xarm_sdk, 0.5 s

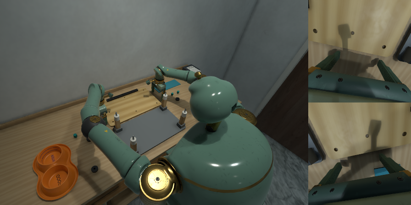R 681 -220 28, 0 0 -100, 100 0 0, 110. L 682 217 27, 0 0 -100, -100 0 0, 110. Base. Camera -14 386 772, 57 -48 -67, -58 -81 8
right.set_servo_cartesian([681.1, -219.9, 27.6, -179.9, 0.2, 90.2])
right.set_gripper_position(850)
left.set_servo_cartesian([682.2, 217.3, 26.9, -180.0, 0.2, -90.1])
left.set_gripper_position(846)
base.move(0.0, 0.0, 0.0)

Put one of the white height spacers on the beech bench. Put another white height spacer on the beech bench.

right.set_servo_cartesian([676.6, -223.9, 137.7, -179.8, 0.1, 90.2])
right.set_gripper_position(827)
left.set_servo_cartesian([678.2, 219.6, 138.1, -179.9, 0.1, -90.0])
left.set_gripper_position(850)
